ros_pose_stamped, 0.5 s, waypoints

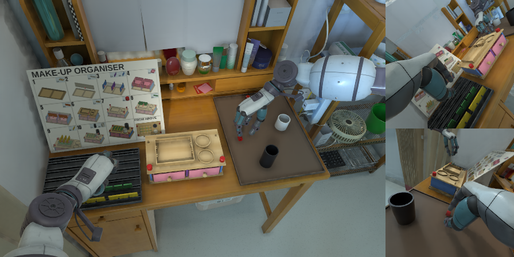R 694 -8 797, -25 17 -95, 18 98 12, 13, tips 21 34 153, 23 82 155, 9 54 92. L 647 506 892, 40 -13 -91, -66 65 -38, 20, tips 21 -38 153, 29 -78 155, 5 -78 154. Base. Camera 223 442 1605, 55 -26 -79, -39 -92 4
right_pose: {position: {x: 0.6939, y: -0.0077, z: 0.7967}, orientation: {x: -0.081, y: -0.985, z: -0.074, w: 0.134}}
right_gripper: {position: 0.0133}
right_thumb: {thumb_x: 0.0209, thumb_y: 0.0342, thumb_z: 0.1531}
right_index: {index_x: 0.0230, index_y: 0.0816, index_z: 0.1545}
right_middle: {middle_x: 0.0089, middle_y: 0.0542, middle_z: 0.0924}
left_pose: {position: {x: 0.6472, y: 0.5062, z: 0.8918}, orientation: {x: -0.396, y: 0.893, z: -0.142, w: 0.159}}
left_gripper: {position: 0.0201}
left_thumb: {thumb_x: 0.0211, thumb_y: -0.0376, thumb_z: 0.1531}
left_index: {index_x: 0.0293, index_y: -0.0779, index_z: 0.1548}
left_middle: {middle_x: 0.0054, middle_y: -0.0782, middle_z: 0.1542}
base: {forward: 0.0000, left: 0.0000, turn_left: 0.000}

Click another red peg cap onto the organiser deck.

right_pose: {position: {x: 0.6949, y: 0.0115, z: 0.7867}, orientation: {x: -0.123, y: -0.983, z: -0.017, w: 0.137}}
right_gripper: {position: 0.0134}
right_thumb: {thumb_x: 0.0211, thumb_y: 0.0346, thumb_z: 0.1531}
right_index: {index_x: 0.0224, index_y: 0.0821, index_z: 0.1540}
right_middle: {middle_x: 0.0089, middle_y: 0.0542, middle_z: 0.0925}
left_pose: {position: {x: 0.6471, y: 0.5064, z: 0.8914}, orientation: {x: -0.396, y: 0.893, z: -0.142, w: 0.159}}
left_gripper: {position: 0.0203}
left_thumb: {thumb_x: 0.0211, thumb_y: -0.0370, thumb_z: 0.1531}
left_index: {index_x: 0.0293, index_y: -0.0788, index_z: 0.1548}
base: {forward: 0.0000, left: 0.0001, turn_left: 0.000}
